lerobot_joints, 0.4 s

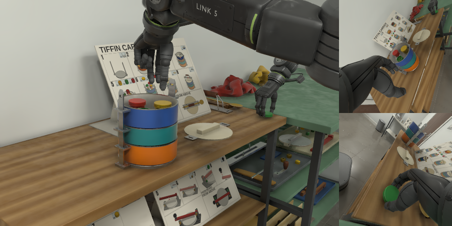R joints 81 101 -131 104 143 -25 -98, 281 -431 18, 1 2 -100, 66 75 2, 40, tips 13 7 105, 20 59 105, 6 60 105, -8 35 47, -18 35 43. L joints 66 58 -56 97 96 -71 -28, 531 231 254, 0 1 -100, -48 88 1, 46, tips 13 -10 105, 20 -69 105, 6 -69 105, -8 -34 56, -18 -33 50. Torso joints 789. Base. Camera 366 941 414, 19 -94 -29, -98 -21 3
{"right_j1.pos": 81.5, "right_j2.pos": 101.0, "right_j3.pos": -131.4, "right_j4.pos": 104.4, "right_j5.pos": 143.1, "right_j6.pos": -25.1, "right_j7.pos": -97.9, "right_grip.pos": 49, "right_thumb_x.pos": 12.6, "right_thumb_y.pos": 7.0, "right_thumb_z.pos": 104.5, "right_index_x.pos": 20.3, "right_index_y.pos": 58.6, "right_index_z.pos": 105.2, "right_middle_x.pos": 5.7, "right_middle_y.pos": 60.1, "right_middle_z.pos": 104.8, "right_ring_x.pos": -8.1, "right_ring_y.pos": 35.2, "right_ring_z.pos": 47.5, "right_little_x.pos": -18.1, "right_little_y.pos": 34.7, "right_little_z.pos": 42.7, "left_j1.pos": 65.7, "left_j2.pos": 58.2, "left_j3.pos": -56.5, "left_j4.pos": 97.4, "left_j5.pos": 95.6, "left_j6.pos": -70.9, "left_j7.pos": -28.0, "left_grip.pos": 57, "left_thumb_x.pos": 12.6, "left_thumb_y.pos": -10.1, "left_thumb_z.pos": 104.5, "left_index_x.pos": 20.1, "left_index_y.pos": -68.6, "left_index_z.pos": 105.3, "left_middle_x.pos": 5.7, "left_middle_y.pos": -68.8, "left_middle_z.pos": 105.1, "left_ring_x.pos": -8.4, "left_ring_y.pos": -34.2, "left_ring_z.pos": 55.6, "left_little_x.pos": -17.6, "left_little_y.pos": -33.0, "left_little_z.pos": 50.2, "t1.pos": 788.7, "forward.pos": 0.0, "left.pos": 0.0, "turn_left.pos": 0.0}

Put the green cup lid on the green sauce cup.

{"right_j1.pos": 79.0, "right_j2.pos": 103.4, "right_j3.pos": -126.5, "right_j4.pos": 106.7, "right_j5.pos": 138.5, "right_j6.pos": -26.8, "right_j7.pos": -93.1, "right_grip.pos": 31, "right_thumb_x.pos": 14.3, "right_thumb_y.pos": 24.8, "right_thumb_z.pos": 102.5, "right_index_x.pos": 19.2, "right_index_y.pos": 49.9, "right_index_z.pos": 103.1, "right_middle_x.pos": 4.7, "right_middle_y.pos": 53.5, "right_middle_z.pos": 103.3, "right_ring_x.pos": -9.1, "right_ring_y.pos": 36.0, "right_ring_z.pos": 46.6, "right_little_x.pos": -17.8, "right_little_y.pos": 34.7, "right_little_z.pos": 42.5, "left_j1.pos": 65.7, "left_j2.pos": 58.2, "left_j3.pos": -56.5, "left_j4.pos": 97.4, "left_j5.pos": 95.6, "left_j6.pos": -70.9, "left_j7.pos": -28.0, "left_grip.pos": 57, "left_thumb_x.pos": 12.5, "left_thumb_y.pos": -10.3, "left_thumb_z.pos": 104.5, "left_index_x.pos": 20.1, "left_index_y.pos": -68.8, "left_index_z.pos": 105.3, "left_middle_x.pos": 5.7, "left_middle_y.pos": -68.8, "left_middle_z.pos": 105.1, "left_ring_x.pos": -8.4, "left_ring_y.pos": -34.2, "left_ring_z.pos": 55.6, "left_little_x.pos": -17.4, "left_little_y.pos": -33.1, "left_little_z.pos": 50.3, "t1.pos": 788.8, "forward.pos": 0.0, "left.pos": -0.1, "turn_left.pos": 0.0}
